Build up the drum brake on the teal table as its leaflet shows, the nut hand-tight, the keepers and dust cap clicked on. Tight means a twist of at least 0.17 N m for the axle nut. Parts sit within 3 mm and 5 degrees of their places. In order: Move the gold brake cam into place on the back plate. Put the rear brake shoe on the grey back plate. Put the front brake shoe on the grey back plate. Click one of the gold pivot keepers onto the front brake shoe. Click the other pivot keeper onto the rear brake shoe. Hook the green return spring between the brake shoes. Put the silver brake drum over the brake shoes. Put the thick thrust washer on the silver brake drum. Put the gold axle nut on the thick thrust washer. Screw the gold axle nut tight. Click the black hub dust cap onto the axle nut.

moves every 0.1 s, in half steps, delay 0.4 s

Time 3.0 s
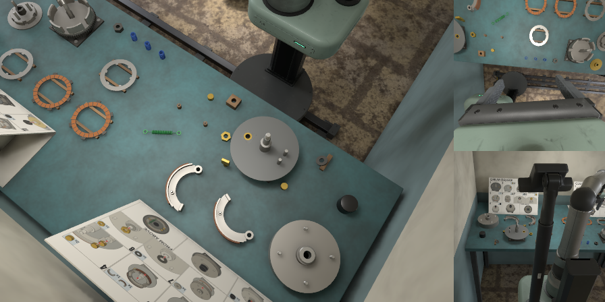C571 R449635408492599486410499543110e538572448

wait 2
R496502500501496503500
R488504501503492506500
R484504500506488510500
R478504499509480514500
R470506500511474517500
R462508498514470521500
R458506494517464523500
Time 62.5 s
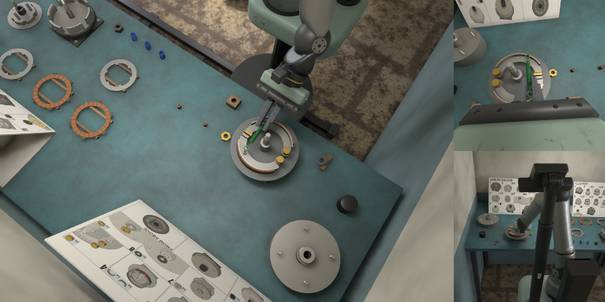C571 R516692330459572444420500560009e540577418

R499504502
R500502500
hold
hold
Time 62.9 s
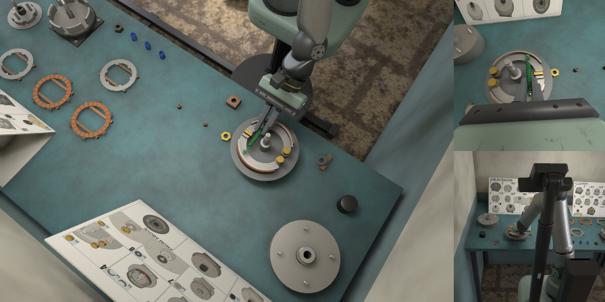C571 R516695330459572444419500559009e540579414

R500500500500500500510
R500500500500500500508
hold
hold
hold
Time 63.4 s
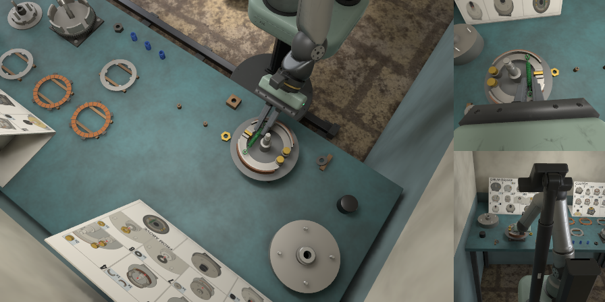C571 R516696330459572444419500559009e540579414

hold
R500482500
R501460498
R511438497
R524428488500502500500
R551438473
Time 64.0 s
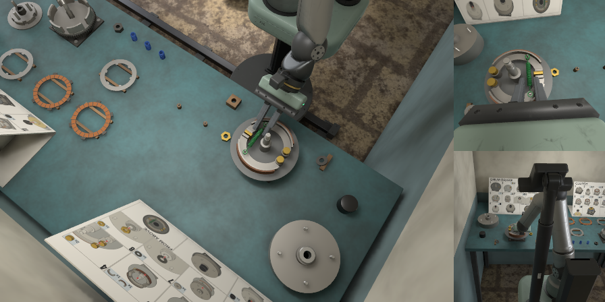C571 R516696330459572444419500559017e540579414

R574458455499504502540
R573474435499506502540
R561484419497506501540
R546492409497506501513
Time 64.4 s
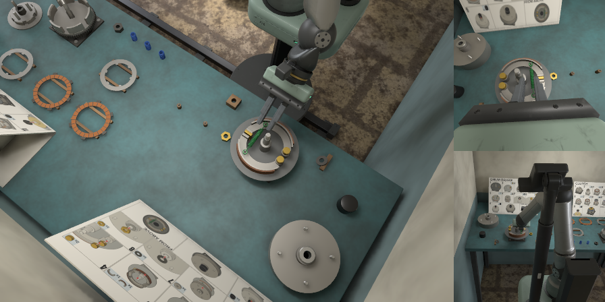C571 R519684329458571444420500560017e542576424

R540496403497506501500
R536498402496506503500
R535500401498506504500
R534502402496506503500
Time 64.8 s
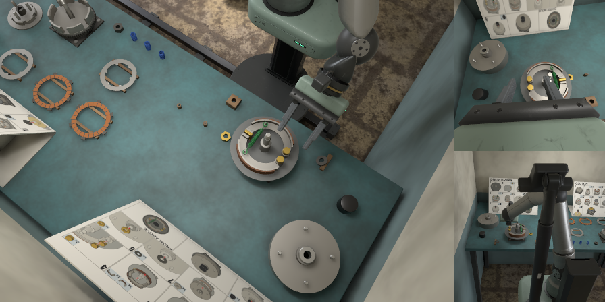C571 R533677315456571445422500563057e545578416

R530506401496504503500
R521512400496504503500
R508524400497506501500
R492540409497504501500
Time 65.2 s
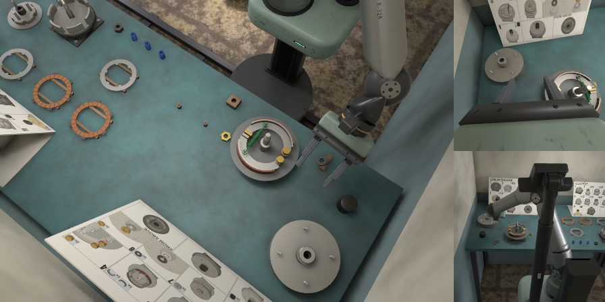C571 R541676296452569446425500566060e548588398

R478550422496502503500
R475544444
R480530465497500501500
R487516482
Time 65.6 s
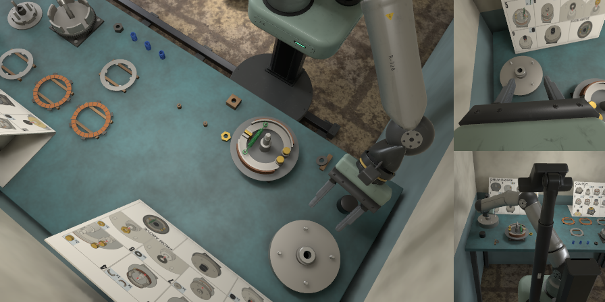C571 R547679271449568448429500570060e551603380

R492510489
hold
hold
hold
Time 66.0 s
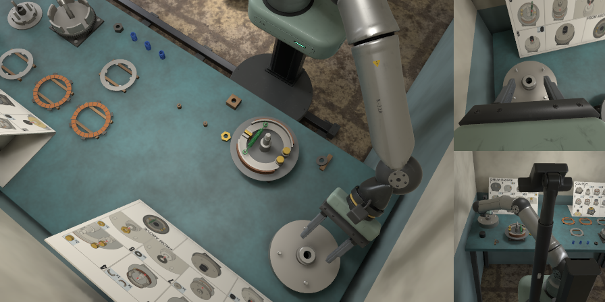C571 R543688258447567448430500571060e552616370

hold
hold
R496512495
R490524490500502500500
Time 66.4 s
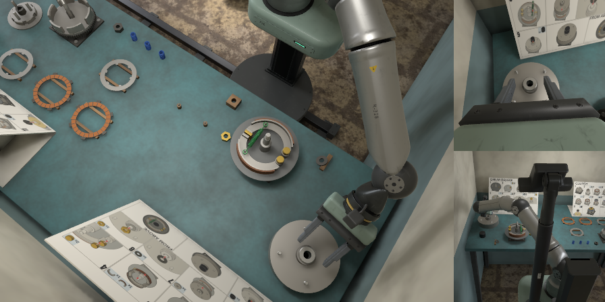C571 R542690257447567448430500571060e551618369

R489536487
R492538489
R496536495
R498526499
R500516500
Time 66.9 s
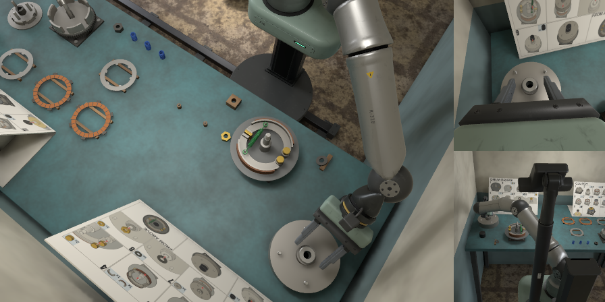C571 R540693255447567448430500572060e551620368

R500508500
R500504500
hold
R500500500500500500460
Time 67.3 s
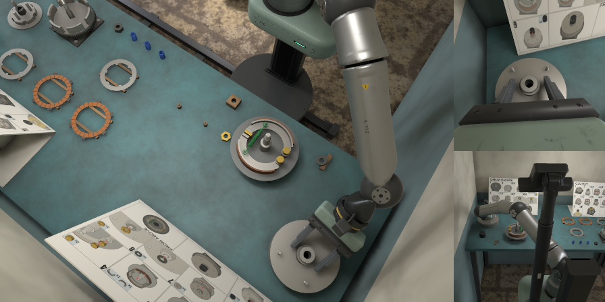C571 R539700254447567448430500572060e551624365

R500500500500500500460
R500500500500500500460
R500500500500500500490
R500500500500500500490
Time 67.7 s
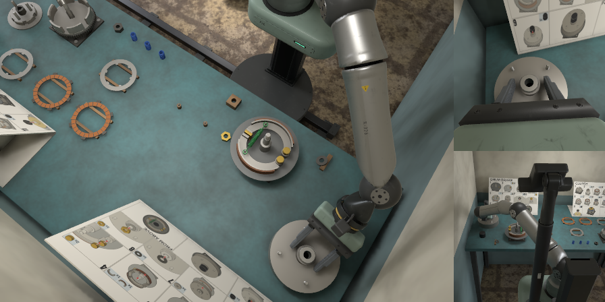C571 R539701254447567448430500572060e552625365

R500500500500500500490
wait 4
R500482500
R499462502
R496432507
R497412519497502501500
R494402528499504502500
R491398534499506502500
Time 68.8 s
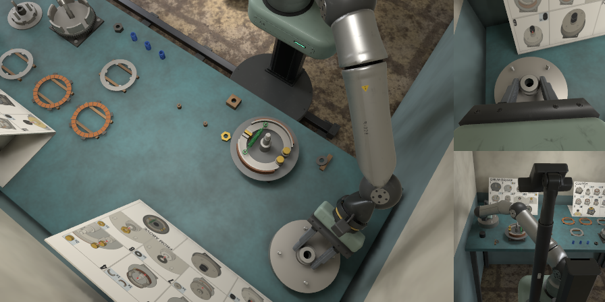C571 R539701254447567448430500572043e551624365

R487400541499508502500
R486404547497508501500
R481414560498508499500e483438554
R476428575500512500500e482438559
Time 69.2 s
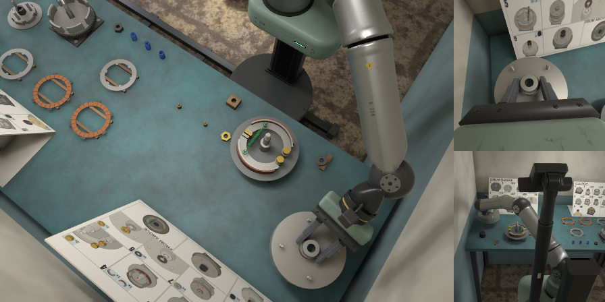C571 R538685258446567449431500573043e550615371

R472452587499514502500
R473470594497514501500
R469484597499516502500
R468492599499516502500
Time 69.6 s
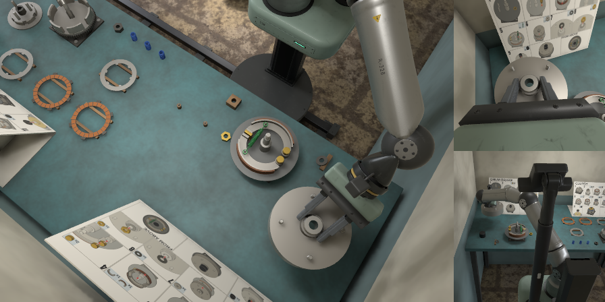C571 R536667267444567452435500576043e547601381

R470500599499516502500
R470504599500516500500
R471516593500514500500
R473524585499514502500
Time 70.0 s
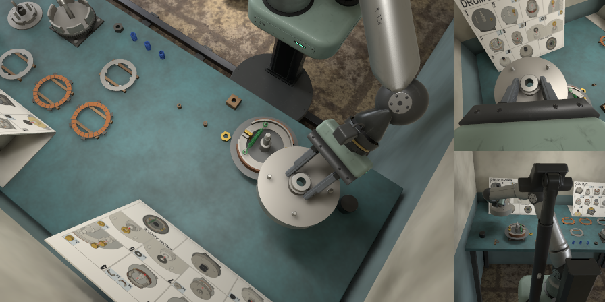C571 R529659286439567458443500582043e545589396

R481522565501510503500
R488516544502506501500
R494508524500504500500
R497502514
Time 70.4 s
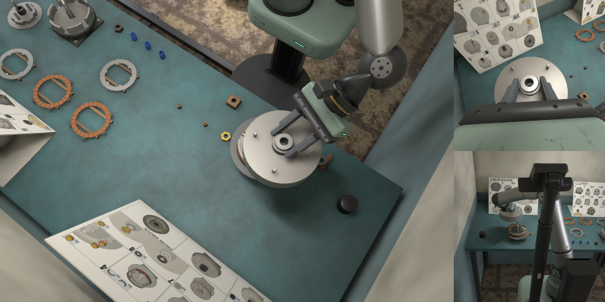C571 R522661310434567466454500589043e544581409

R500498504499502502500
R501496503
hold
hold
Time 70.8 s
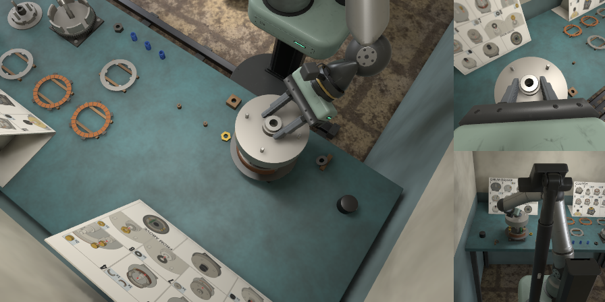C571 R518666320432567470459500591043e544579414

R502494501
hold
hold
R502512501
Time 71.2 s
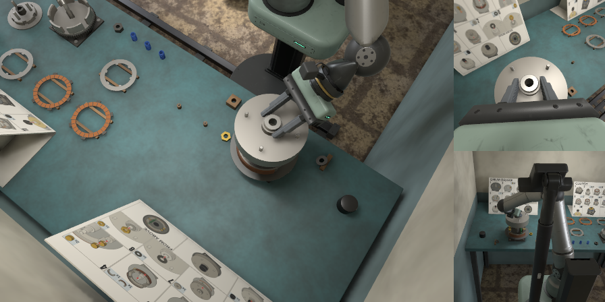C571 R518666321432567470460500592043e544579414

R501530503
R499540502
R500542500
R502540501
R503536504
R501530503
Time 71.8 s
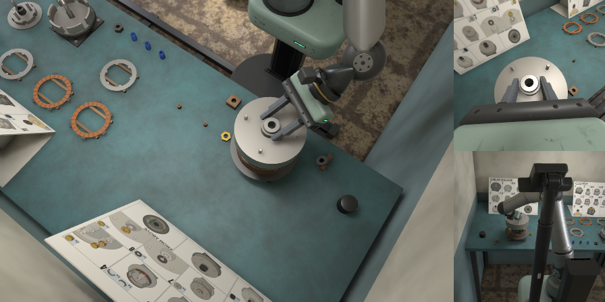C571 R518672321432567470460500592043e544580412

R502530501
R502530501499500502500
R502526501
R502516501
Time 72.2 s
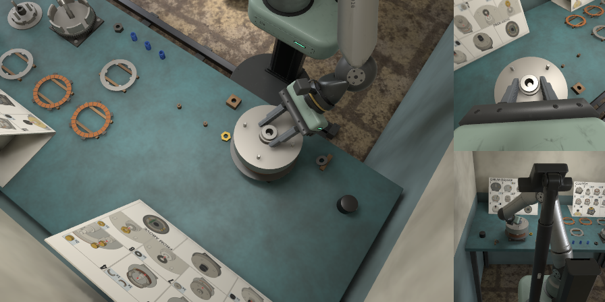C571 R518681321432567470460500591043e545583406

R502506501
R502498501
R502496501
hold
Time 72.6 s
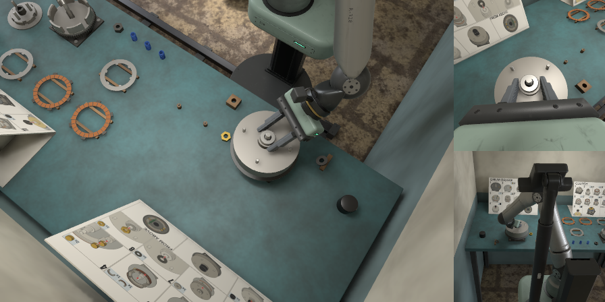C571 R518688321432566470460500592043e545585402

hold
R500500500500500500513
hold
hold
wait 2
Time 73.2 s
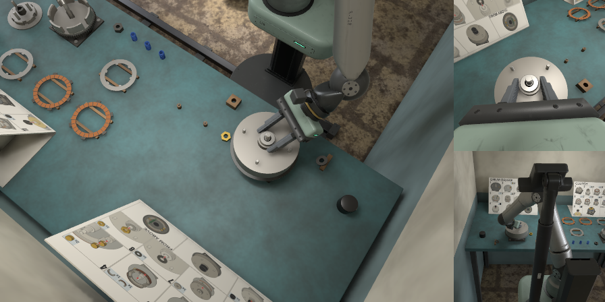C571 R518689321432566470460500592043e545586401

hold
R501482503
R501460503
R500436500
R503426499501502498485
R514436499503512495500
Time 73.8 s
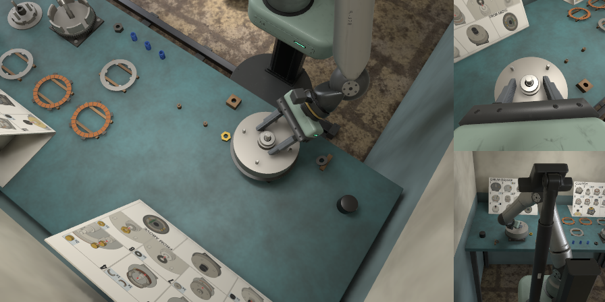C571 R518689321432566470460500592056e545586401

R530458495503524490500
R540484492505530487500
R542504493503532486500
R541520495503532486500
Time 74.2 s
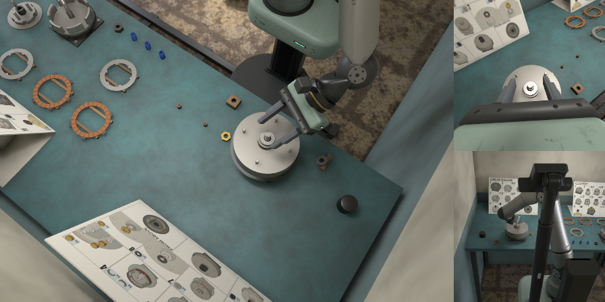C571 R518677321432567470460500592052e544582408

R541530495503532486500
R541536495501532485500
R544542494500532484500
R544546494500532484500
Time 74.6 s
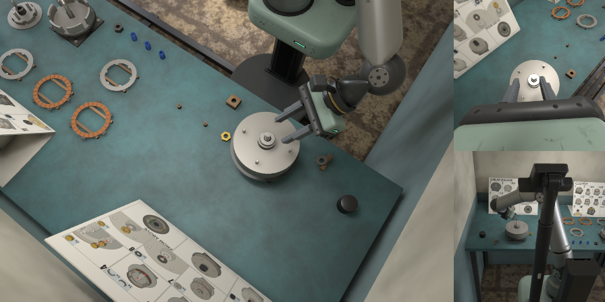C571 R526672320434574486480501598041e546584404

R541548495499532486500
R541548495497532485500
R543546496495532484500
R543542496495532484500
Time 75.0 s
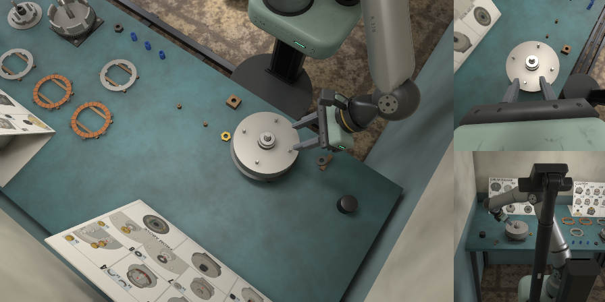C571 R536680319442581503505500600041e547590394

R543538496494532486500
R541534495493532487500
R541532495493530487500
R531524496495522488500
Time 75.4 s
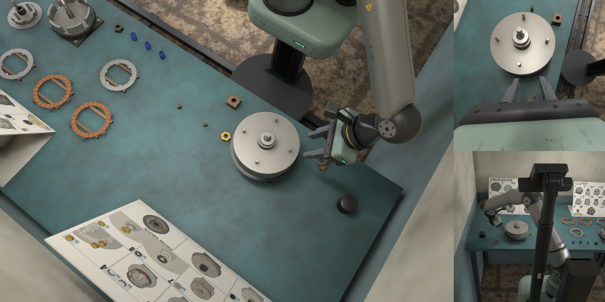C571 R545690317454588514530501595041e549597386

R520514497497514494500
R510506498497508496500
R506504501
R502502501
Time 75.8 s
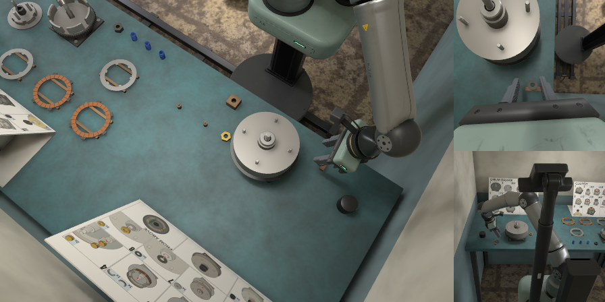C571 R554697316466592519550501587041e549602381

hold
hold
hold
hold
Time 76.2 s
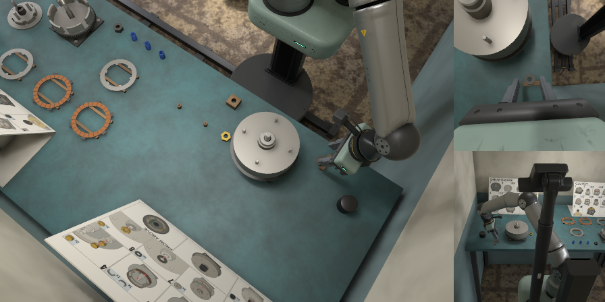C571 R558700316472594520558500581041e550603380

R494518503500502500500
R488538505
R492546502
R496542503
R499530502
R500518500
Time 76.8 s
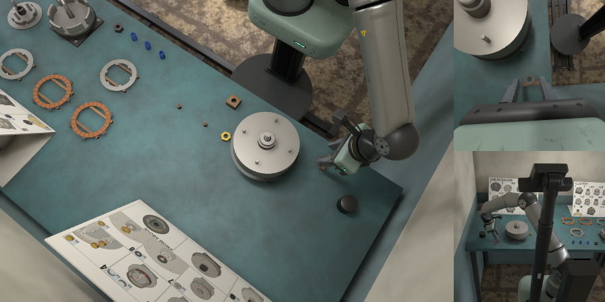C571 R557702316472594520559500581041e549603380

hold
hold
R500498500498500499460
R500500500501500498460
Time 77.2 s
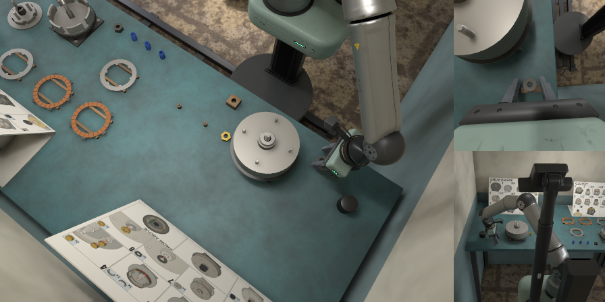C571 R556711317472594520559500581041e549606377

R500500500501500498460
R498500499500500500500
hold
hold
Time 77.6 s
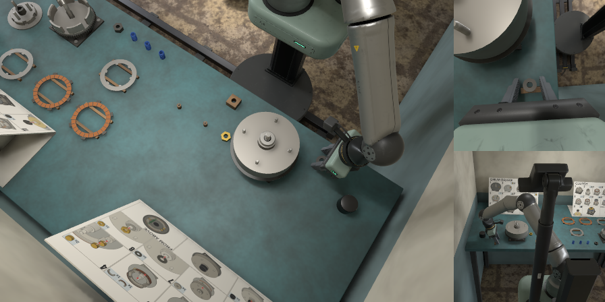C571 R556712317472594520559500581040e549606377

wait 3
R500482500
R500462500500502500500
R496446503502510501500
R492438502503522504500
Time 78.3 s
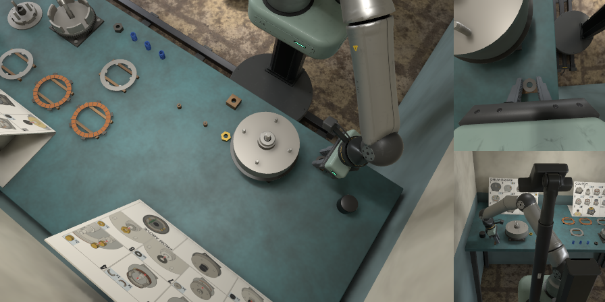C571 R556711317473594520559500581028e549606377

R488434505503530504500
R486432504503534504500
R486432504505536503500
R486436506505536503500
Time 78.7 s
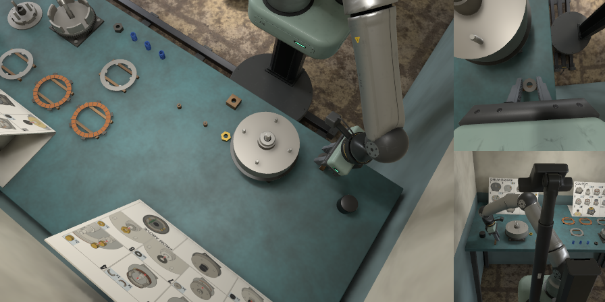C571 R556704317473594521562500579028e549604379

R486444506505536503500
R486452504505536503500
R487460502505538503500
R486466504506538501500
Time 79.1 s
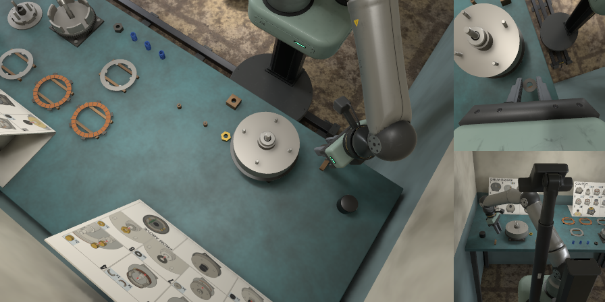C571 R553689318477593530579500561028e547601382

R486474504506536501500
R485480503504536500500
R486482504504536500500
R486484504506536501500
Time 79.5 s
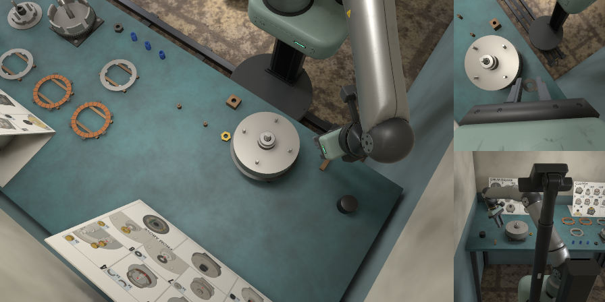C571 R550679319484591537592500539028e545600383

R487490502506536501500
R486494501504536500500
R486496501505536498500
R486496501505536498500
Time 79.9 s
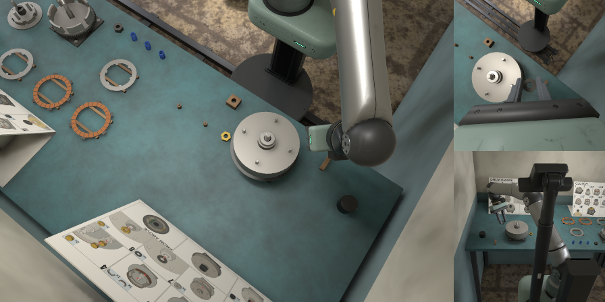C571 R547672320497589545600500508028e543601382

R486498501505536498500
R486500504504536497500
R487500502504536497500
R486498501504536497500
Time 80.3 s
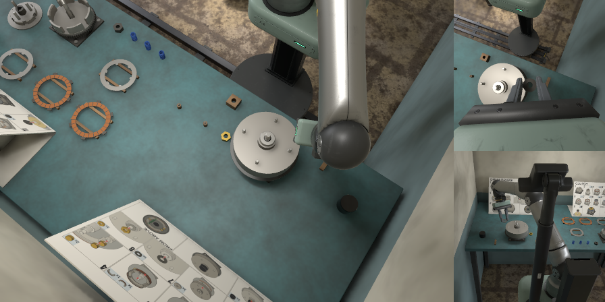C571 R544671320510587548598500480028e539602381

R486500501504536497500
R486500501505536496500
R486498501505536496500
R486500501505536496500
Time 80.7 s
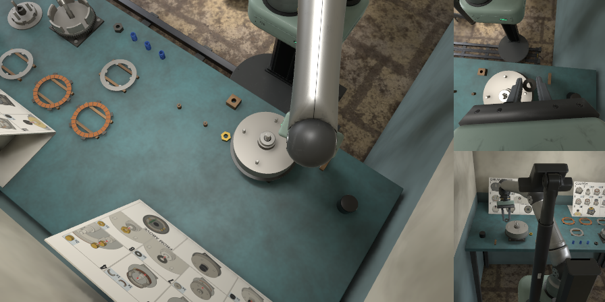C571 R541670321524586546589500454028e535601382

R486500501504536497500
R485500499502538496500
R484500500503538495500
R483500502503536495500
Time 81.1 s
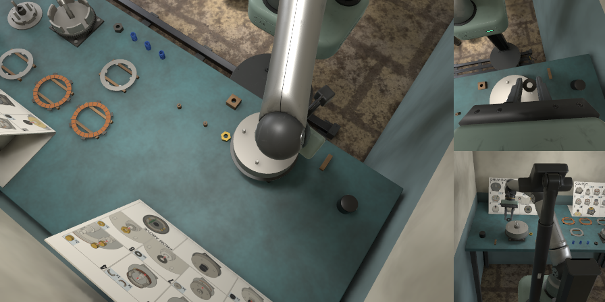C571 R537670321539583540572500431028e531600384

R486500501502536496500
R486500501502536496500
R484502500501536494500
R482504500501536494500
